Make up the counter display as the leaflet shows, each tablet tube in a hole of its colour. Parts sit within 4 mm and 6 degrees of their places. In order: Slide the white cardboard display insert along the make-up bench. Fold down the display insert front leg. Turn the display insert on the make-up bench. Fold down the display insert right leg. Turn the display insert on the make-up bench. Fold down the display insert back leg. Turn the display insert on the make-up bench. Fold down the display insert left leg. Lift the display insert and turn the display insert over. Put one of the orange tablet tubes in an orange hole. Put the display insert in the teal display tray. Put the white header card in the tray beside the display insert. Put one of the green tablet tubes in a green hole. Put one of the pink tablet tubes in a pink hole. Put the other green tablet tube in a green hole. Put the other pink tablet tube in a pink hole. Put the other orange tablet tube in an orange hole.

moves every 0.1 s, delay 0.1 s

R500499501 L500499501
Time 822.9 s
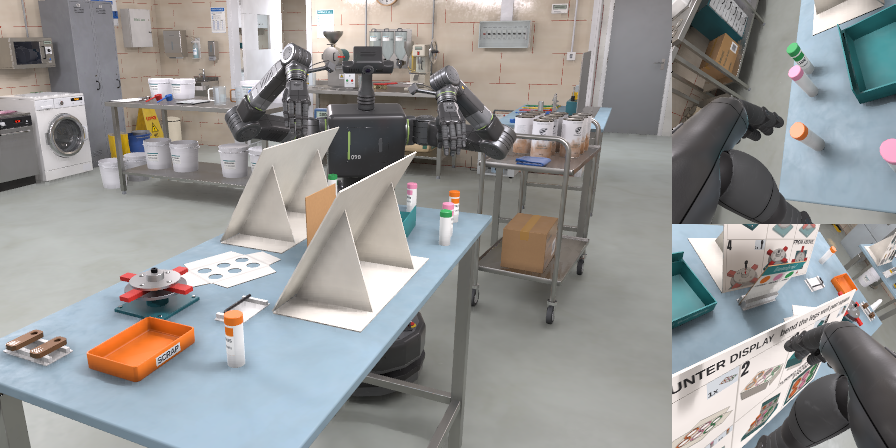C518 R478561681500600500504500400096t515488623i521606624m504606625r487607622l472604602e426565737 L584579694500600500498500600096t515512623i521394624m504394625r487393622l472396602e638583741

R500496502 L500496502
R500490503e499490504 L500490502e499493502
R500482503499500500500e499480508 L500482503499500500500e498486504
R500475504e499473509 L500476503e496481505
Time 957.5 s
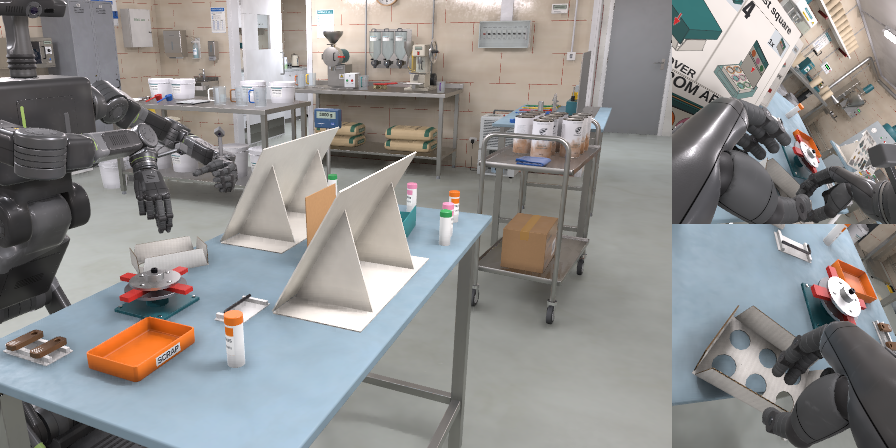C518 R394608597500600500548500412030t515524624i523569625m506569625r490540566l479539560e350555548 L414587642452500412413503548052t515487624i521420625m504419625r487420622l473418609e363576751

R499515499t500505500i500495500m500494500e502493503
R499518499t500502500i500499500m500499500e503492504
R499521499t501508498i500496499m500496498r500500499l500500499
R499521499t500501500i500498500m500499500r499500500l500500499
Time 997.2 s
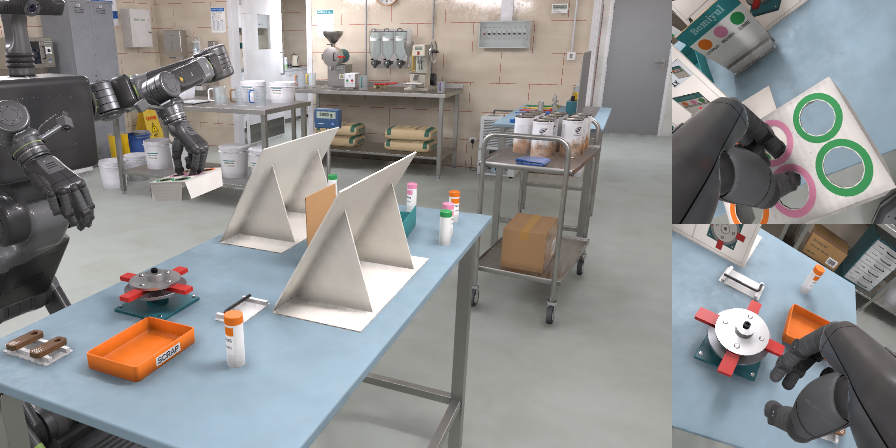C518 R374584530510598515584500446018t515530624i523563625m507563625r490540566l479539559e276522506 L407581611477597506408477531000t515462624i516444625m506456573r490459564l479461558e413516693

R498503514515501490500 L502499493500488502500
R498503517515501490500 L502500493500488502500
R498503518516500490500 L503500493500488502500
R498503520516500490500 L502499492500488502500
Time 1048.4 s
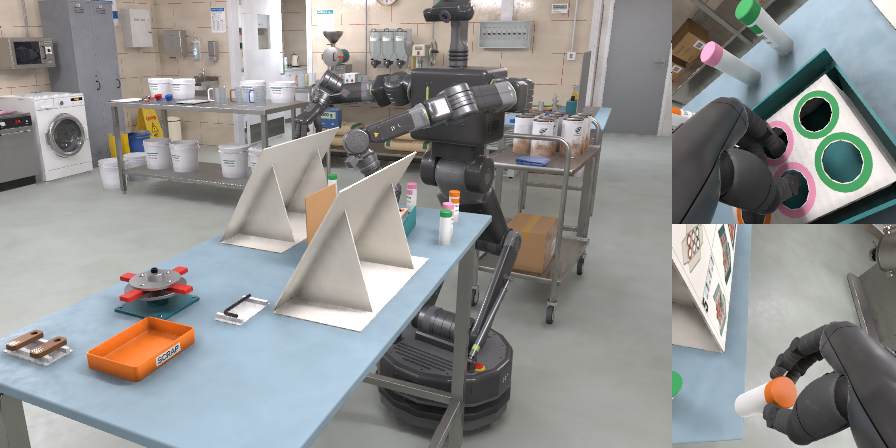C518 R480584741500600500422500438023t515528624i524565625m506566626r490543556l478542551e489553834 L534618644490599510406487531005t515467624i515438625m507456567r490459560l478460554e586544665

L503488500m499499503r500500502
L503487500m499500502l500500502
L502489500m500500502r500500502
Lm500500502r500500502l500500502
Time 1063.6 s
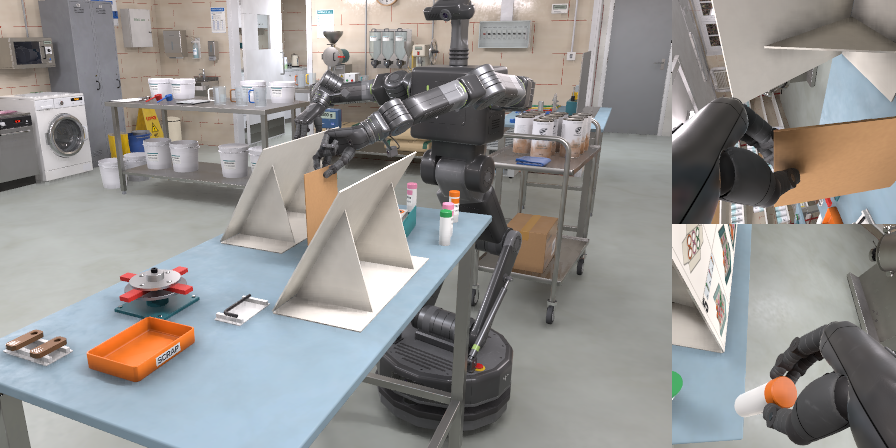C518 R480584741500600500422500438023t515528624i524565625m506566626r490543556l478542551e490552835 L494575599454561436584507446000t515460624i525449626m506448625r490458556l478459551e601531654

hold
L502497500
hold
hold
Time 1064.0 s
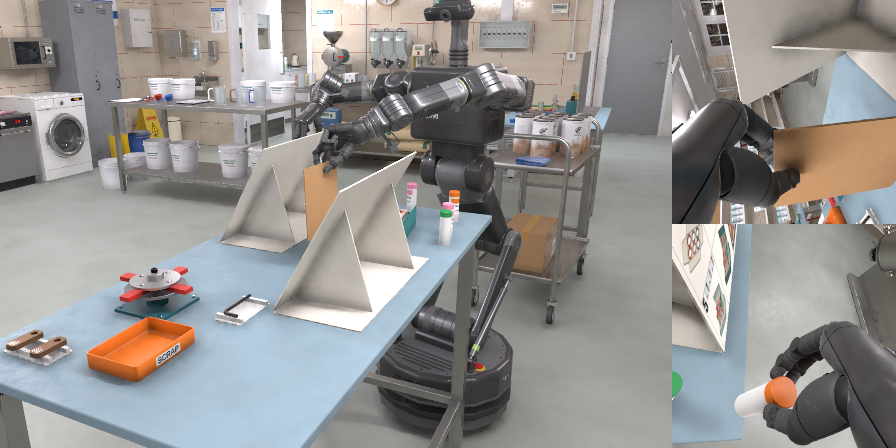C518 R480584741500600500422500438023t515528624i524565625m506566626r490543556l478542551e490553835 L494573599454561436584507446000t515460624i525449626m506448625r490458556l478459551e601531654

L504497506t504477490i495513494r500499500
L508496512
L512494520
L516493525
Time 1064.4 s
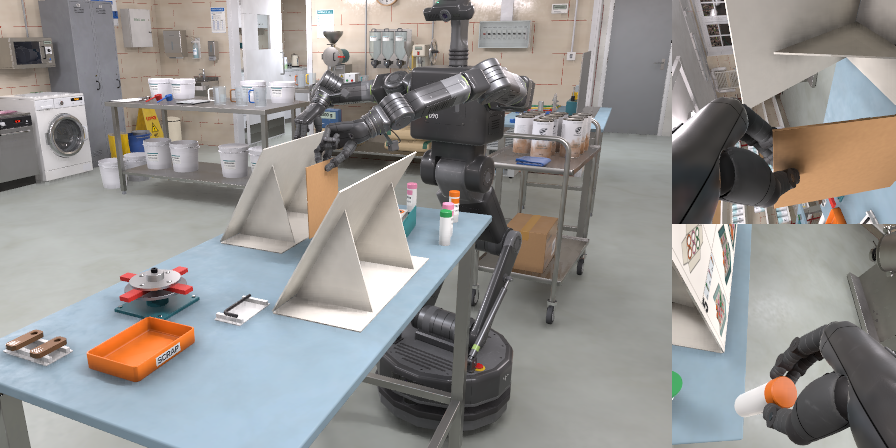C518 R480584741500600500422500438023t515528624i524565625m506566626r490543556l478542551e490553835 L495573602454561436584507446000t515460624i523449626m506448625r490457556l478459551e604528653

L518493528
L519493528
L519495528
L520496527
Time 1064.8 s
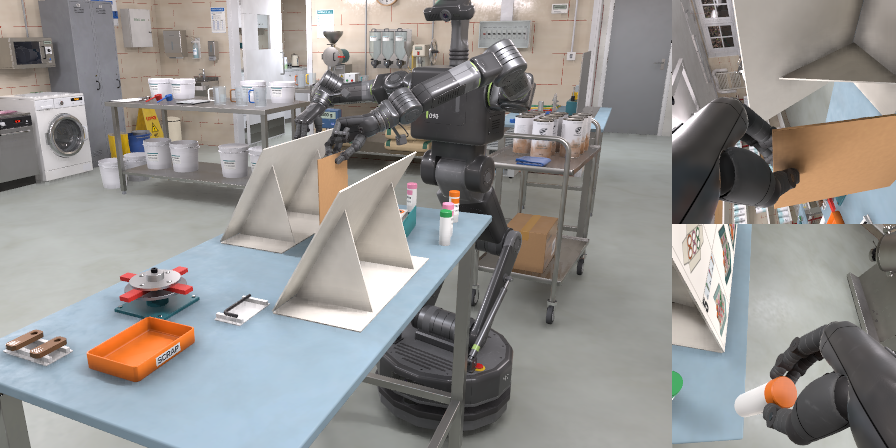C518 R480584741500600500422500438023t515528624i524565625m506566626r490543556l478542551e490553835 L502570613454561436584507446000t515460624i523449626m506448625r490457556l478459551e612516651

L520498527501498500500
L521498526501497500500
L521498527501496501500
L521498526501495501500
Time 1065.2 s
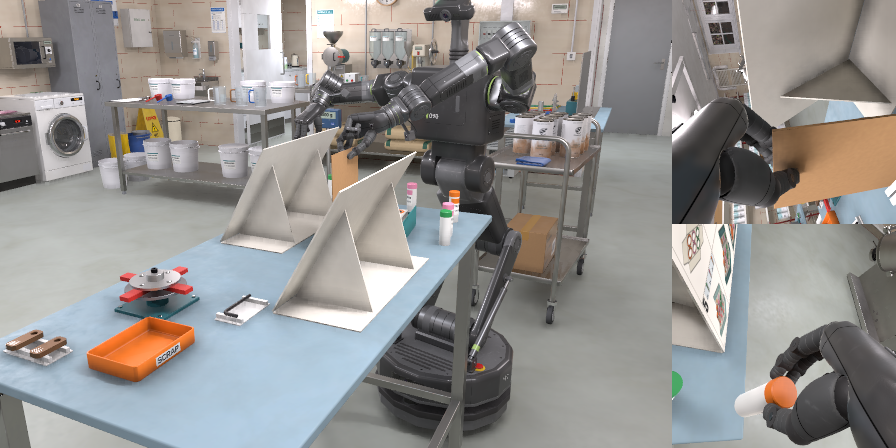C518 R480584741500600500422500438023t515528624i524565625m506566626r490543556l478542551e490553835 L510570623455561435585508448000t515460624i523449626m506448625r490457556l478459551e618506654

L522498526501494501500
L522497525501494501500e509480511
L524498524501494501500e513486506
L526498521501494501500e518492500
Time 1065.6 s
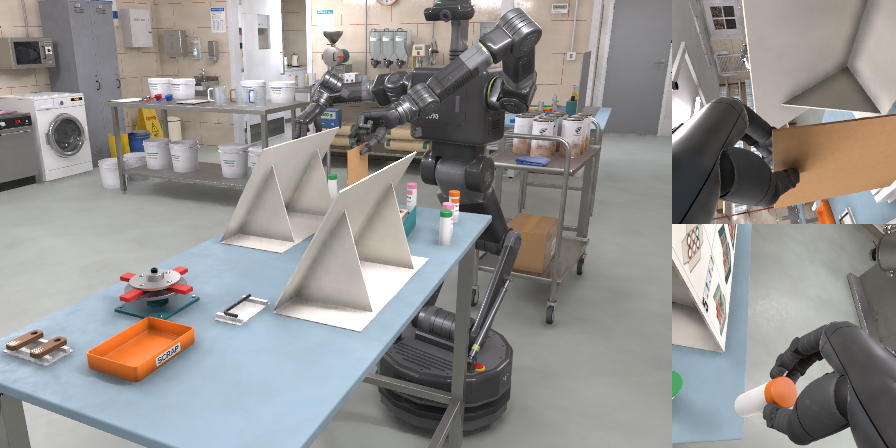C518 R480584741500600500422500438023t515528624i524565625m506566626r490543556l478542551e490553834 L518569634459561432589510455000t515460624i523449626m506448625r490457556l478459551e622497658

L528498518501495501500e523497495
L530499513501496501500e528503491
L533500510e533508489
L533500508e537512487
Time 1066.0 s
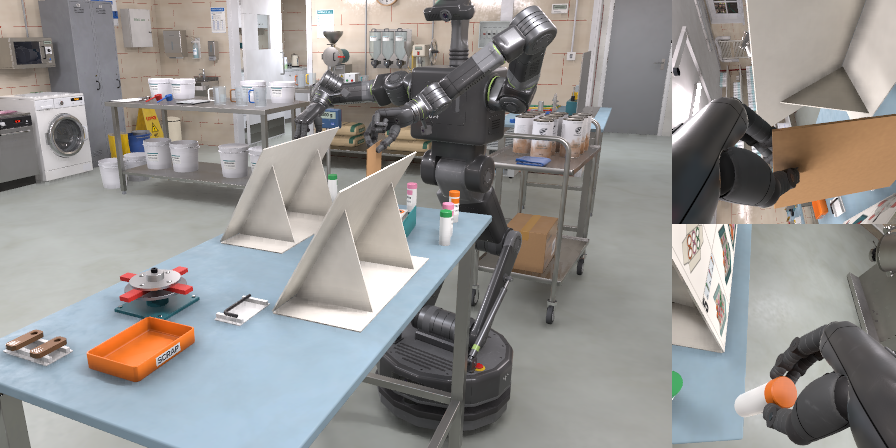C518 R480584741500600500422500438023t515528624i524565625m506566626r490543556l478542551e490553834 L530569640463562431591512461000t515460624i523449626m506448625r490457556l478459551e631496656

L533500506e539515487
L533500505e539518488
L534502504e540521490
L532503504e539523492
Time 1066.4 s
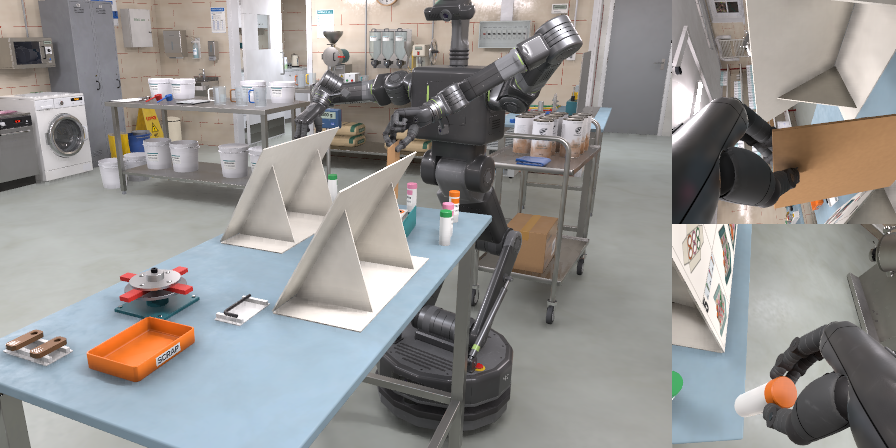C518 R480584741500600500422500438023t515528624i524565625m506566626r490543556l478542551e490553835 L543569643463562431592512461000t515460624i523449626m506448625r490457556l478459551e647502651

L523507503e527522493
L513509501
hold
L501503500
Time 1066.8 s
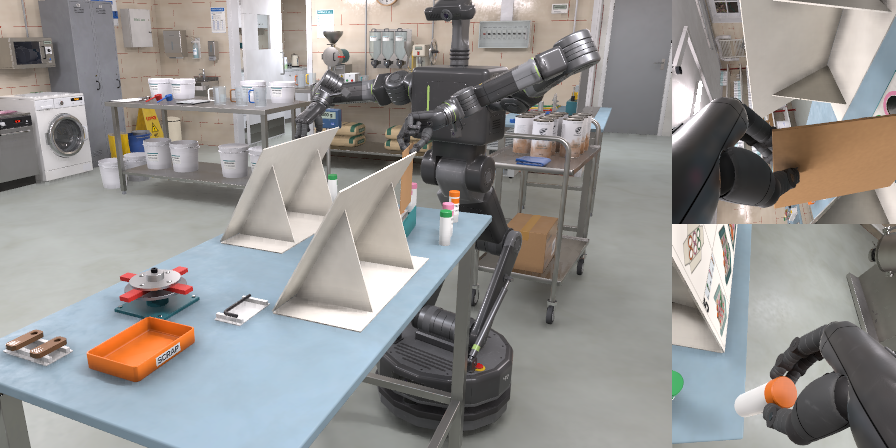C518 R480584741500600500422500438023t515528624i524565625m506566626r490543556l478542551e490553835 L551572644463562431592512462000t515460624i523449626m506448625r490457556l478459551e658510648

hold
hold
hold
L501501500499501499500t503477490i498512495e501505498
L500503499499502499500
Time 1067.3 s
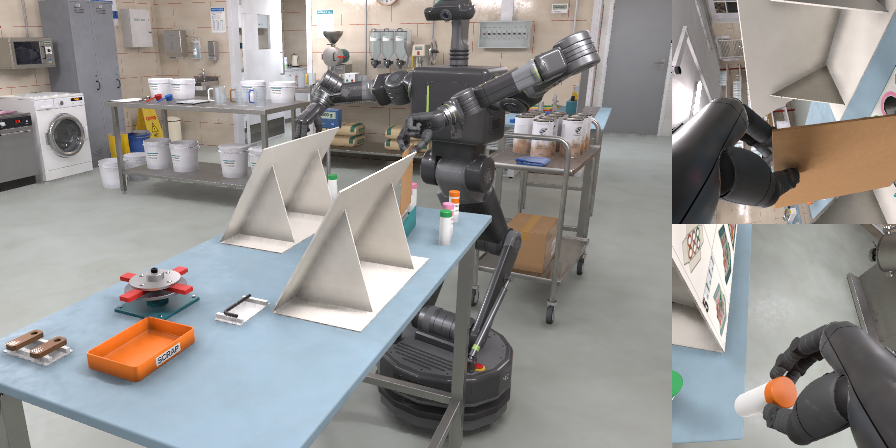C518 R480584741500600500422500438023t515528624i524565625m506566626r490543556l478542551e490553835 L551573644463562431592512462000t515460624i523449626m506448625r490457556l478459551e658511647

L501506498e502511496
L501507498e503512496
L502508498e503514496
L502509499
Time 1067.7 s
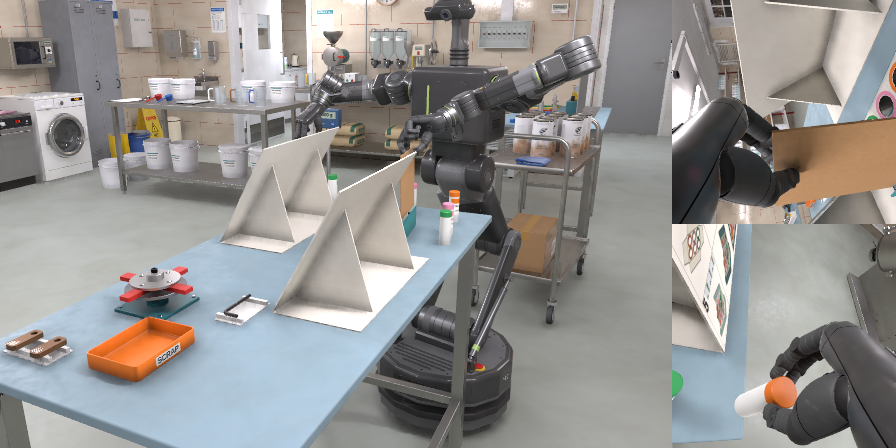C518 R480584741500600500422500438023t515528624i524565625m506566626r490543556l478542551e490552835 L551575643462562431591510460000t515460624i525449626m506447625r490457556l478459551e659514646

L502508500e503513496
L503507500e503514496
L504505499
L504503498e505509499
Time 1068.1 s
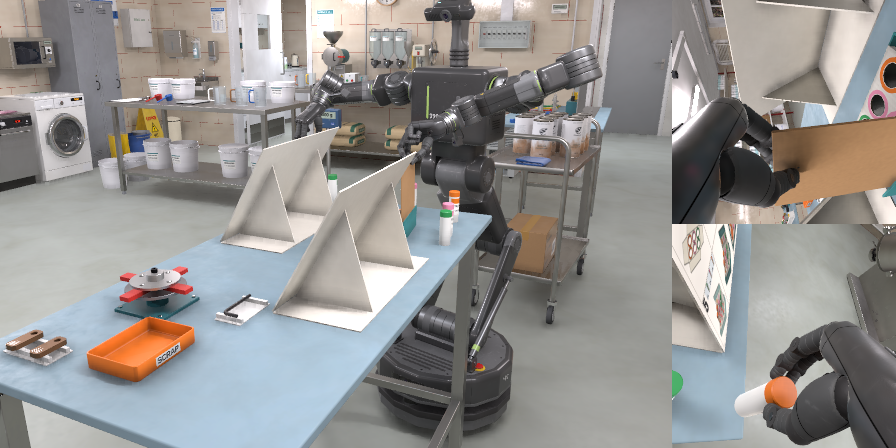C518 R480584741500600500422500438023t515528624i524565625m506566626r490543556l478542551e490553835 L551578643462562431591510460000t515460624i525449626m506447625r490457556l478459551e660520645

L504502499e506510499
L503500499
L502499499
L502501500
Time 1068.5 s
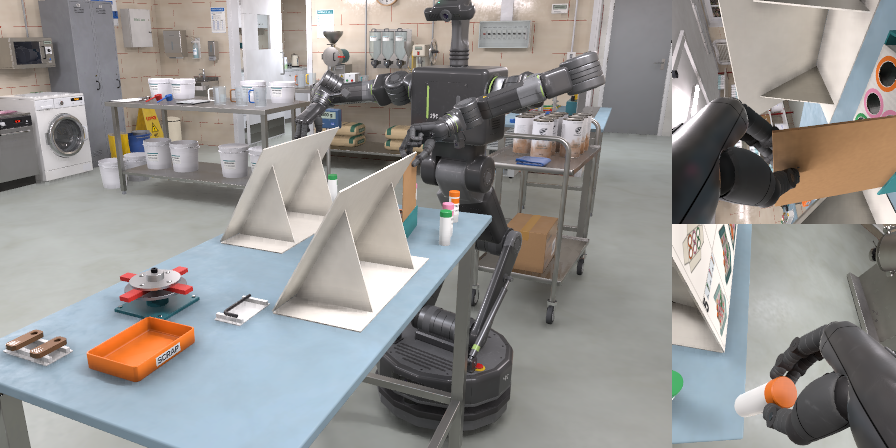C518 R480584741500600500422500438023t515528624i524565625m506566626r490543556l478542551e490553835 L552579643462561431591511460000t515460624i525449626m506448625r490457556l478459551e662523644

hold
hold
Li496513495
hold
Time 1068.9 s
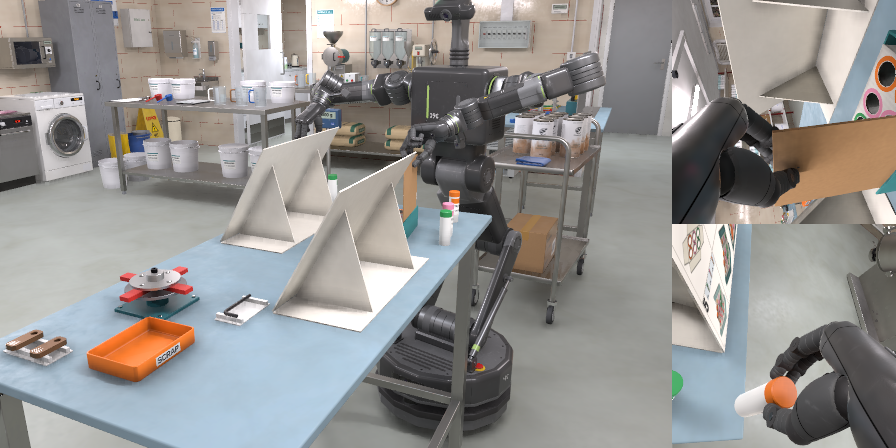C518 R480584741500600500422500438023t515528624i524565625m506566626r490543556l478542551e490553835 L553580643462562431591511460000t515460624i525449626m506448625r490457556l478459551e662523644

hold
hold
hold
L500500500
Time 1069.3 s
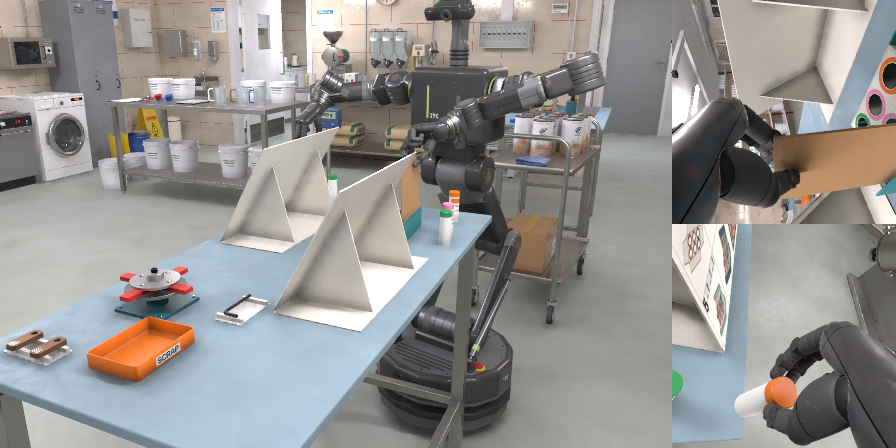C518 R480584741500600500422500438023t515528624i524565625m506566626r490543556l478542551e490553835 L553580643462562431591511460000t515461624i526451625m506447625r490457556l478459551e662523644

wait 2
L500499499
Lt504476490i494512495
hold
L501499500
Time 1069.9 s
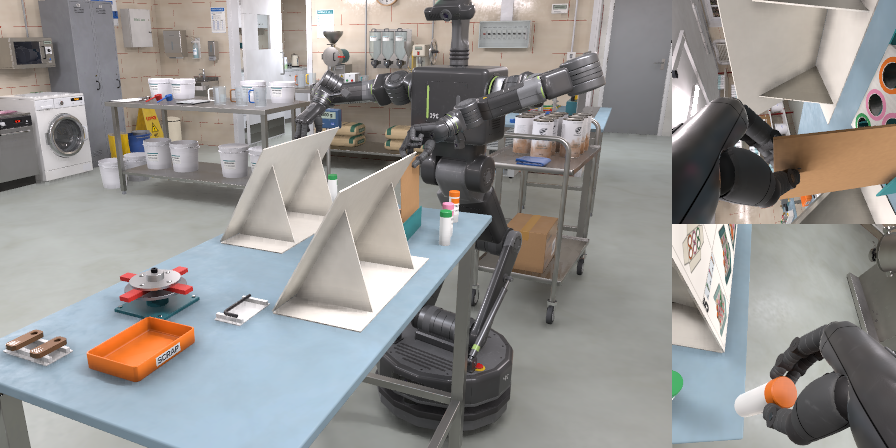C518 R480584741500600500422500438023t515528624i524565625m506566626r490543556l478542551e490553835 L552580642462562431591511460000t515461624i525451625m506447625r490457556l478459551e662523644

hold
L502499500499499500500
Rt502516495 L502499499499498501500
L502499499
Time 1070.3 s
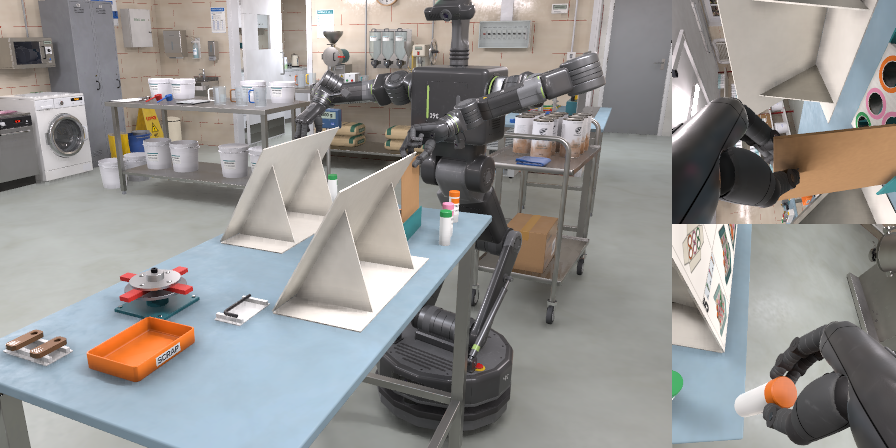C518 R480584741500600500422500438023t515528624i524565625m506566626r490543556l478542551e490553835 L553580642463561430591510461000t515461624i524450626m506448625r490457556l478459551e662523644

L503499499500498501500
L503499499500498501500
Rt501517495i498493499m500490496 L503500499500498501500
L502500499499498501500
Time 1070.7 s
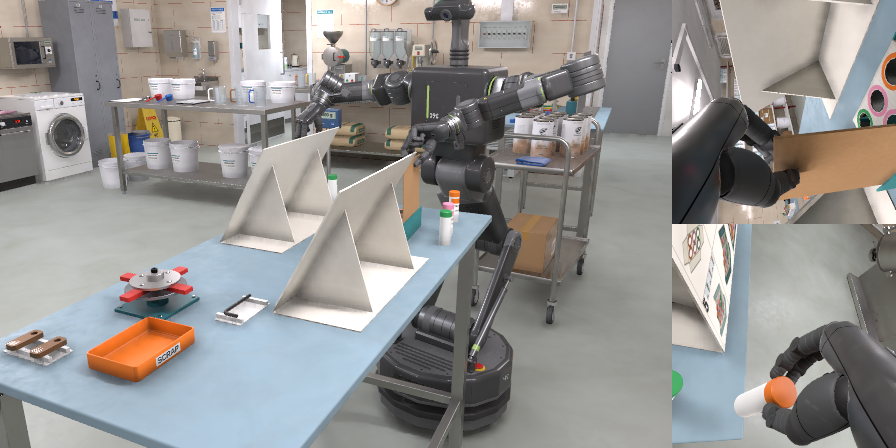C518 R480584741500600500422500438023t516528624i524565625m506566625r490543556l478542551e490553835 L553579642464560429592512463000t515461624i524450626m506448625r490457556l478459551e663524644

L502499499
L501499499500499501500
hold
Rt500516496i499493498m500491496
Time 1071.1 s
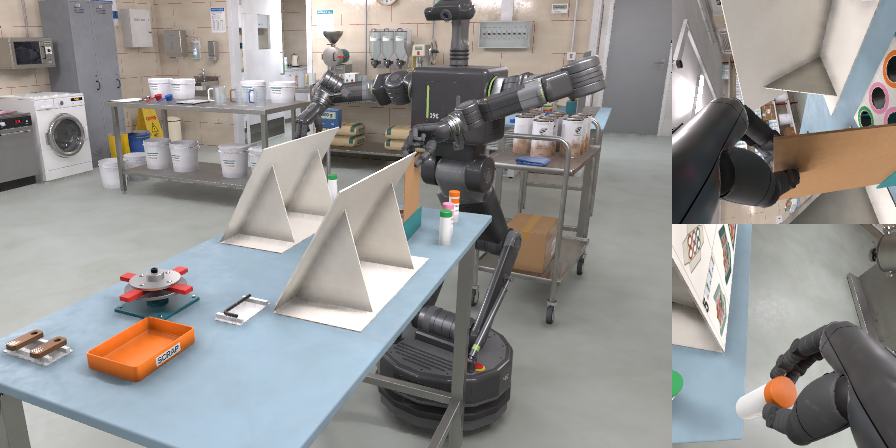C518 R480584741500600500422500438023t516528624i523565626m507566625r490543556l478542551e490553835 L554579642464560428593513464000t515461624i524450626m506448625r490457556l478459551e663525644

L501499500
Lt506476489
Rt500515496i499494498 L501499500
Rm499492497 L502499499
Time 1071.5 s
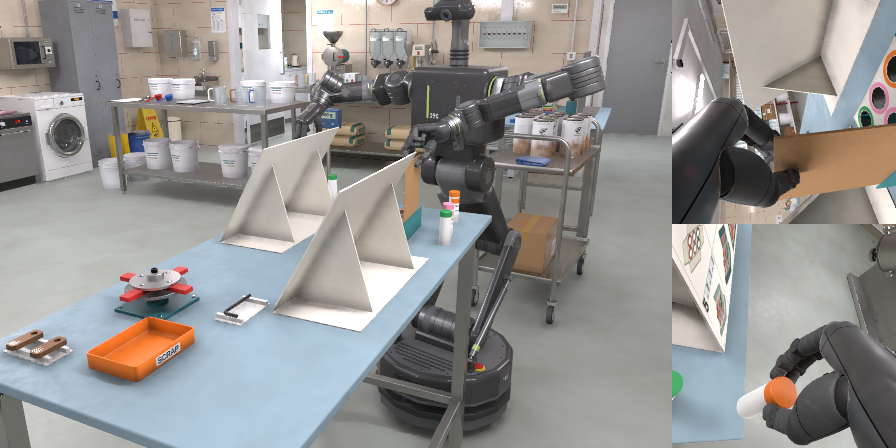C518 R480584741500600500422500438023t516527624i524564626m507566625r490543556l478542551e490553835 L554579642464560428593513465000t515461624i524450626m506448625r490457556l478459551e663525644

Rt500514496i499495498 L503499499500501500500
Rt501515496 L502500500
L501501500
Rt501517495i499494498m500491496 Lm500508496
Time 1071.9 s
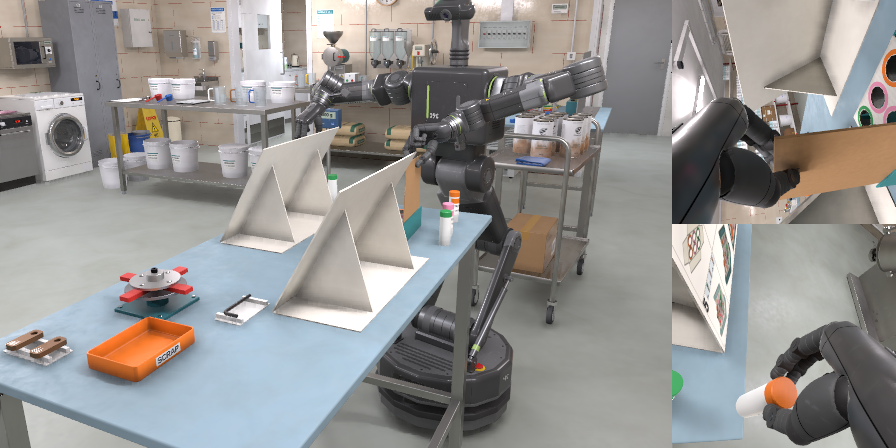C518 R480584741500600500422500438023t515527624i524565625m506566625r490543556l478542551e490553835 L554580641464560428592513464000t515461624i524450626m506448625r490457556l478459551e664526644

Ri499493498m500490496 L501501500
Rt501518495 L501502500
Rt501518494 L501502500
L501502499
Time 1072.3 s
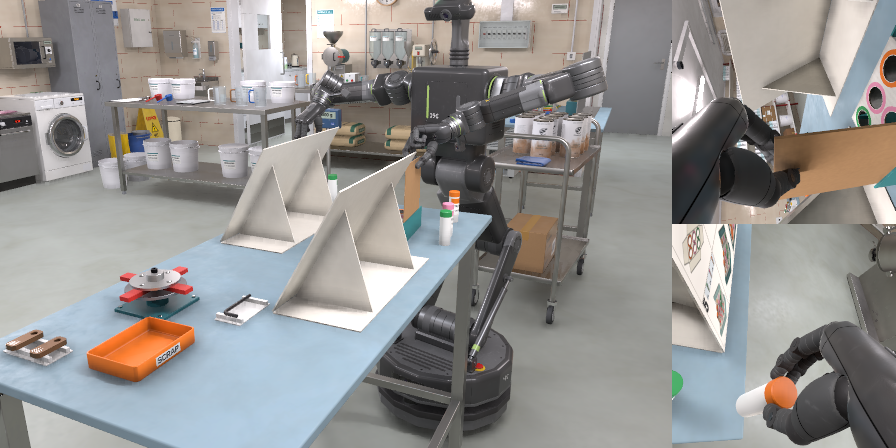C518 R480584741500600500422500438023t515527624i524564625m506566625r490543556l478542551e490553835 L554580642464560428592513464000t515461624i524450626m506447625r490457556l478459551e664526644

L500502499
Rt501519494i499492498m500489496 L500502500
Rt501520494 L500502500
Ri498491498 L501502500
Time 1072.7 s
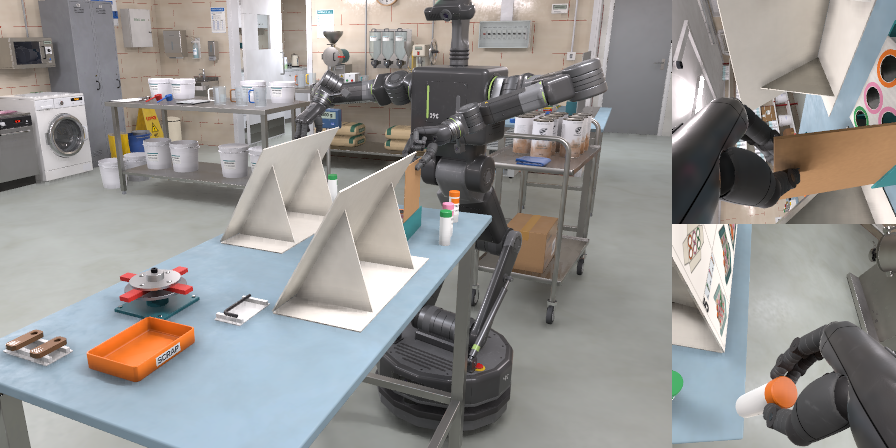C518 R480584741500600500422500438023t515528624i524564625m507566625r490543556l478542551e490553835 L554581641464560428592513464000t515461624i524450626m506447625r490457556l478459551e664527643

L501502500
L501503500
Rt501519494 L500504500
Ri499492498 L500505500
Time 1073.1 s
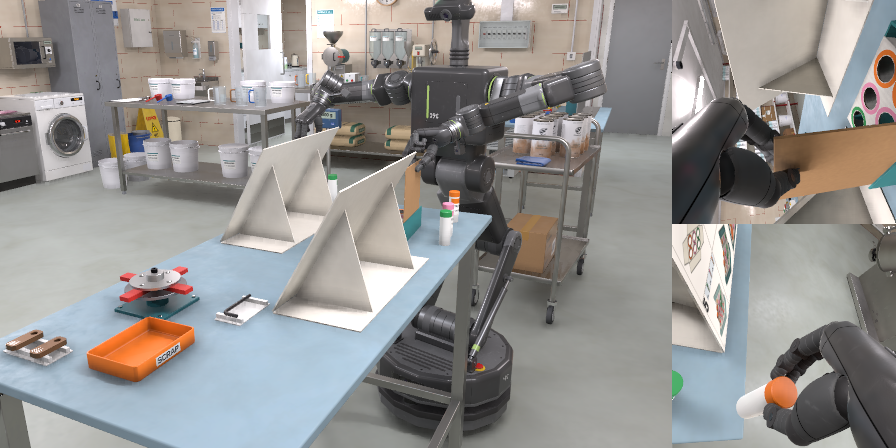C518 R480584741500600500422500438023t515528624i523564626m507566625r490543556l478542551e490553835 L554583641464560428592513464000t515461624i524450626m506447625r490457556l478459551e664528643

Rt501518495 L500505500
L501505500
Ri499493498m499490496 L501506500
Rt501518495 L501506500
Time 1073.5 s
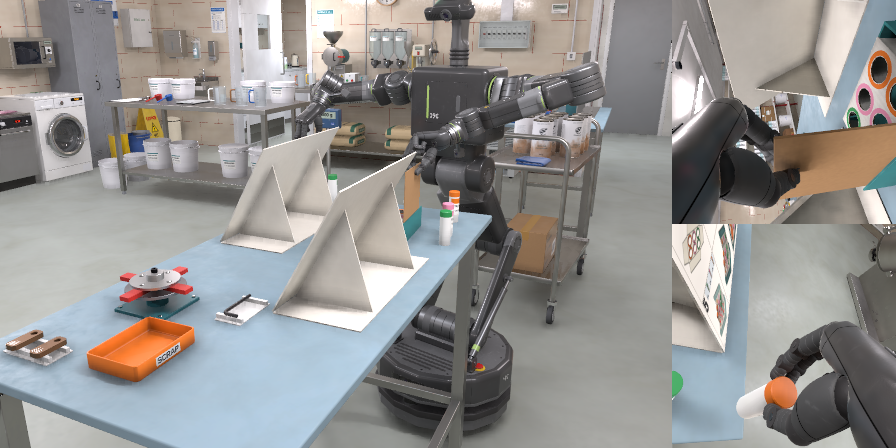C518 R480584741500600500422500438023t515527624i524564626m507566625r490543556l478542551e490553835 L554585642464560428592513464000t515461624i524450626m506447625r490457556l478459551e663529643

L501505499
Rt500517495m500490496 L501504500
Rt500516495 L501503500
L500502500
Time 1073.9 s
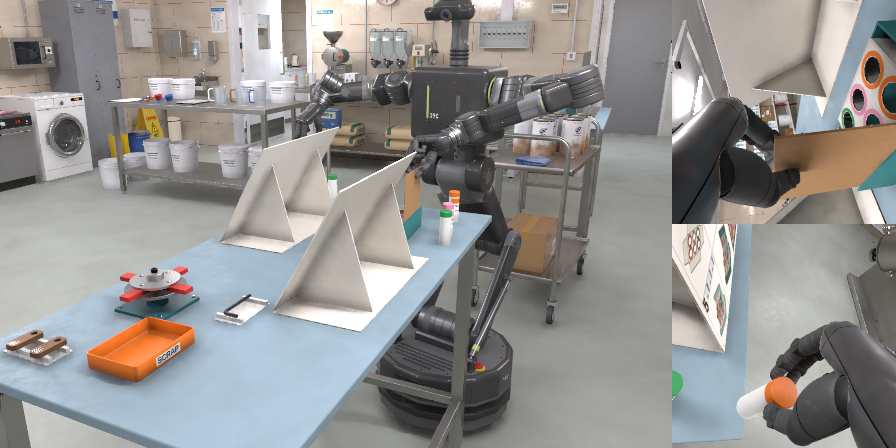C518 R480584741500600500422500438023t515528624i524564626m506566625r490543556l478542551e490553835 L554587641464560428592513464000t515461624i524450626m506447625r490457556l478459551e663531643

Ri499494498 L500502500
Rt501517495 L501502500
L501501500
Rt501519495i499493498 L501501500
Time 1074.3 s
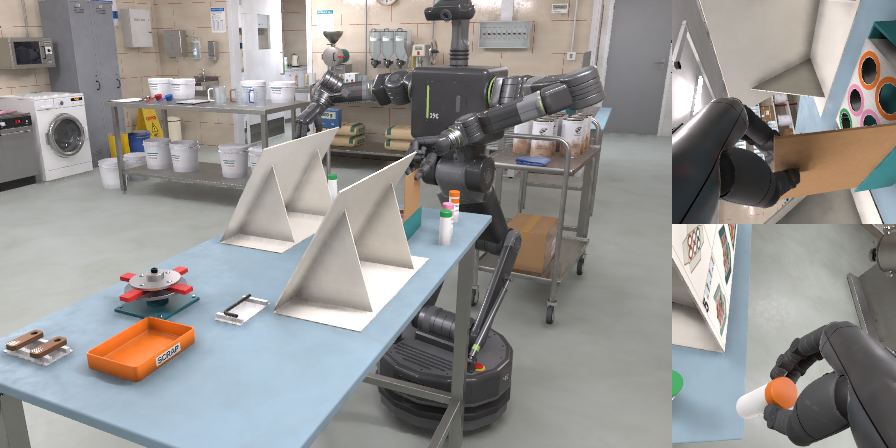C518 R480584741500600500422500438023t515527624i524564625m506566625r490543556l478542551e490553835 L554588641464560428592513464000t515461624i524450626m506447625r490457556l478459551e662532642

Rt501519494i499492498m500489496 L501501500
L501502500
hold
L500501500
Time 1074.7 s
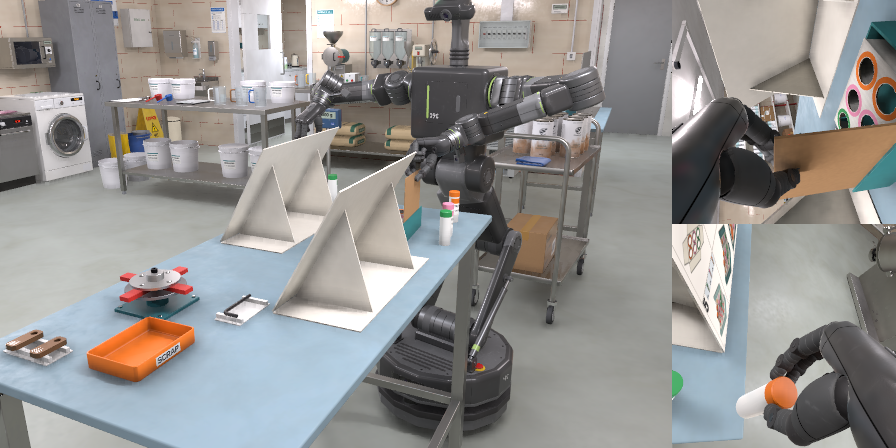C518 R480584741500600500422500438023t515528624i524564625m507566625r490543556l478542551e490553835 L554589641464560428592513464000t515461624i524450626m506447625r490457556l478459551e662532642

L500501500
Rt502518495i498493498
L501502500
L501499500
